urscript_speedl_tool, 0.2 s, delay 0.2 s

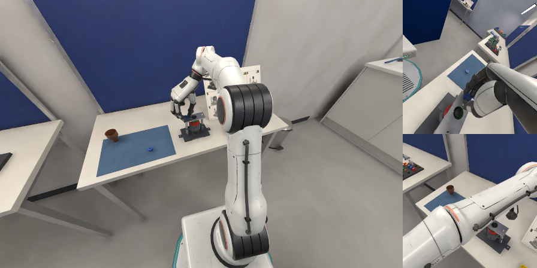R -85 446 571, 0 100 0, -87 0 -49, 15, tips 21 46 176, 33 82 178, 8 82 177, -14 57 88, -30 57 79. Camera 592, 0 72 70, 100 0 0

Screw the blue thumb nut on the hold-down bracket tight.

speedl(in_tool([0.000, 0.002, 0.004, 0.02, -0.02, 0.88]), a=5)
rq_move(254)
set_thumb([0.000, 0.000, 0.000])
set_index([0.000, 0.000, 0.000])
set_middle([0.000, 0.000, 0.000])
set_ring([0.000, 0.000, -0.006])
set_little([-0.001, 0.002, -0.005])
